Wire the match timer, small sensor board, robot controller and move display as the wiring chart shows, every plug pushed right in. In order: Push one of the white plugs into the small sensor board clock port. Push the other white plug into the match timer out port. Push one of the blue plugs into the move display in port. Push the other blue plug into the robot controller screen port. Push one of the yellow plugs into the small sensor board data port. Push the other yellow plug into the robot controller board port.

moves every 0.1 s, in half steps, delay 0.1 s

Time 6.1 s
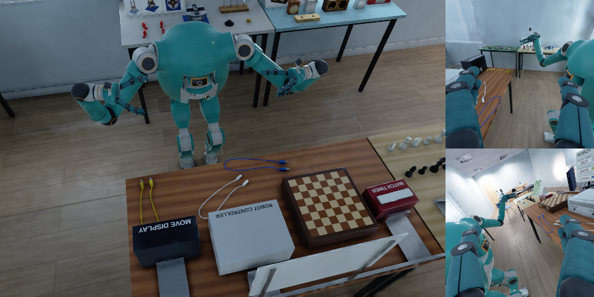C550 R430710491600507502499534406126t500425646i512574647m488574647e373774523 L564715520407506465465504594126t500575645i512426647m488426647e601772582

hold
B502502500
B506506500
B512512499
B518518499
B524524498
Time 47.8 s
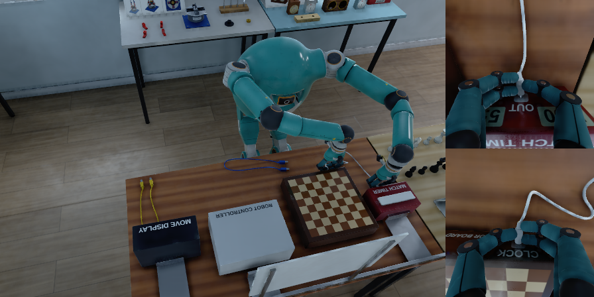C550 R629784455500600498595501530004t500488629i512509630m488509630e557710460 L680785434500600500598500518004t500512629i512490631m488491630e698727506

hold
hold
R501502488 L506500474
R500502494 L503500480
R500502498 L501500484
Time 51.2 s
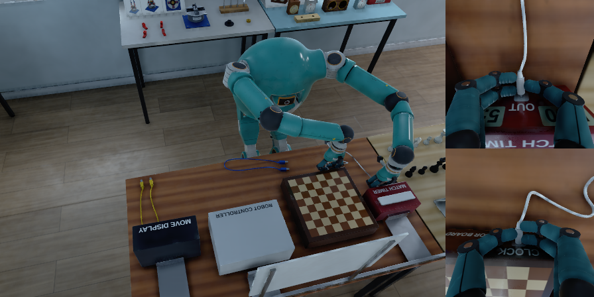C550 R629784454500600497595501530003t500488629i512508630m488509630e556710460 L680786433500600500598500518011t500516629i512487630m488488630e698728505

hold
L500500500500498500500m500499500
L500502502498494500500t500499500i500499500m500499500
L498504504496488500500m500499500
L498504504496486500500
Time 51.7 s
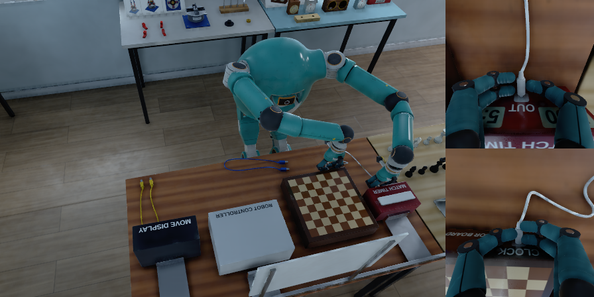C550 R629784454500600496595501530003t500488629i512508630m488509630e556710460 L680786433500600499598500521014t500517629i512485630m488486630e698728505

L500502502496488500500m500499500
L500502502
hold
hold
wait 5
L500500502500500498500
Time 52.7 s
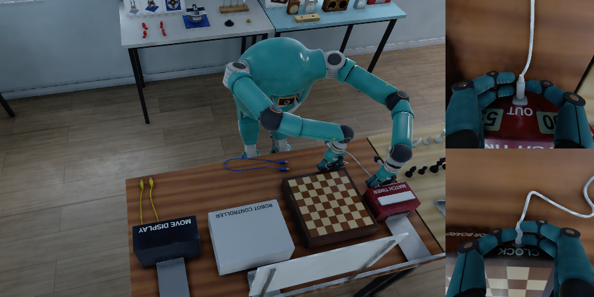C550 R629784454500600496595501530003t500488629i512508630m488509630e556710460 L680786434500600497596501528014t500516629i512485630m488485631e700728507

L500498506
hold
hold
L502500500
hold
hold
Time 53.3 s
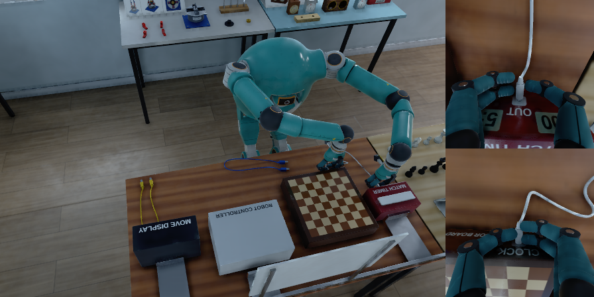C550 R629784454500600496595501530003t500488629i512508630m488509630e556710460 L680786435501600497596500528014t500516629i512485630m488485631e700728508

hold
Lt500495500i500505500m500505500
hold
Lm500505500
Lt500502500i500505500m500500499
Li500502500m500500499
Lt500496497i500503498m500504497
